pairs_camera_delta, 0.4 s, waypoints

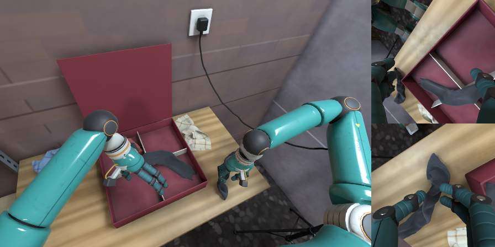R 164 205 684, -14 65 75, -99 -11 -10, 21, tips 0 -20 145, 12 18 146, -12 18 146. L -126 178 549, 27 74 62, -88 -8 47, 120, tips 0 70 145, 12 -68 146, -12 -68 146. Base. Camera 1447, 8 -65 -75

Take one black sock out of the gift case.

R: position x=+61 y=-78 z=+55 rotation rx=+1.5 ry=-19.2 rz=-16.2 grip=+13 thumb thumb_x=+0 thumb_y=-7 thumb_z=+0 index index_x=+0 index_y=+7 index_z=+0 middle middle_x=+0 middle_y=+7 middle_z=+0 | L: position x=+0 y=+0 z=+0 grip=-1 thumb thumb_x=+0 thumb_y=+0 thumb_z=+0 index index_x=+0 index_y=+0 index_z=+0 middle middle_x=+0 middle_y=+0 middle_z=+1 | base forward=+0 left=+0 turn_left=+0.0
